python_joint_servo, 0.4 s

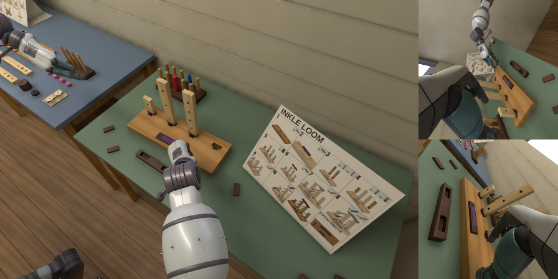R joints 118 51 -82 114 73 -41 -15, 769 -51 891, 46 8 -89, 22 95 20, 38, tips 21 18 153, 22 98 155, 9 54 93. L joints 153 94 -92 118 120 -62 -67, 612 429 1080, 58 0 -81, -14 98 -10, 37, tips 21 -19 153, 21 -97 155, 9 -54 93. Torso joints 280. Base. Camera 545 -456 1637, 36 46 -81, 76 -65 -3
right.servo_j([2.060, 0.888, -1.424, 1.987, 1.283, -0.715, -0.268])
right.gripper.move(0.038)
right.move_thumb(0.021, 0.018, 0.153)
right.move_index(0.022, 0.098, 0.155)
right.move_middle(0.009, 0.054, 0.093)
left.servo_j([2.674, 1.636, -1.614, 2.051, 2.088, -1.081, -1.176])
left.gripper.move(0.037)
left.move_thumb(0.021, -0.019, 0.153)
left.move_index(0.021, -0.097, 0.155)
left.move_middle(0.009, -0.054, 0.093)
torso.move(0.280)
base.move(0.000, 0.000, 0.000)

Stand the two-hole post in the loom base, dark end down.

right.servo_j([2.050, 1.044, -1.404, 1.950, 1.460, -0.729, -0.284])
right.move_thumb(0.022, 0.017, 0.153)
right.move_middle(0.009, 0.054, 0.092)
left.servo_j([2.674, 1.635, -1.613, 2.051, 2.087, -1.083, -1.174])
